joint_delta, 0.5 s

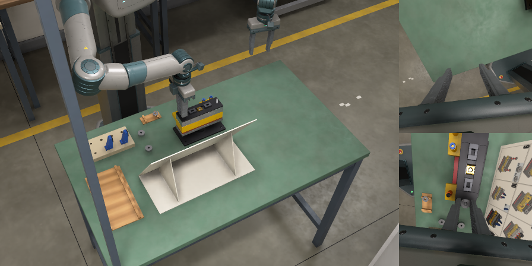R joints 79 30 -99 110 -104 79 5, 531 -99 155, 0 0 -100, 98 -22 0, 23. L joints 93 65 -113 119 81 -71 -149, 490 374 187, 0 0 -100, -41 -91 0, 68. Torso joints 897. Base. Camera 1497 -880 1506, -48 43 -77, 65 76 2

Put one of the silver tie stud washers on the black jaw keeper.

R490498495493489493498477 B500500500
